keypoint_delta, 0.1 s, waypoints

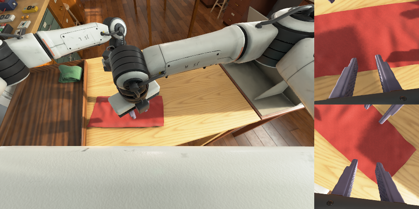R -69 408 205, -8 98 16, 82 -3 58, 40. L -140 457 321, 0 93 -38, -100 0 0, 40. Base. Head 0 60. Camera 507, 0 87 50, 100 0 0

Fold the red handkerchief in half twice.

R470511487495497514505499498 L500502500 B500500500 E500499
